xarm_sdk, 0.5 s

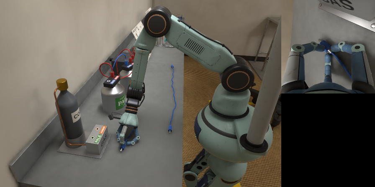R 427 160 829, 7 65 -76, -8 -75 -65, 19, tips 0 -18 133, 15 8 132, -15 8 132. Base. Camera 228 778 1516, 16 -83 -53, -98 -20 1
arm.set_servo_cartesian([426.8, 160.1, 829.4, -139.3, 0.1, -5.9])
arm.set_gripper_position(113)
arm.move_thumb(0.0, -18.2, 132.9)
arm.move_index(15.3, 7.7, 132.2)
arm.move_middle(-15.1, 8.0, 131.9)
base.move(0.0, 0.0, 0.0)

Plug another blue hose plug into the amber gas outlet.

arm.set_servo_cartesian([427.7, 168.4, 823.5, -139.1, 0.2, -6.0])
arm.set_gripper_position(6)
arm.move_thumb(0.0, -13.7, 131.3)
arm.move_index(9.2, 5.7, 130.0)
arm.move_middle(-8.3, 4.6, 129.7)
base.move(0.1, 0.1, 0.0)
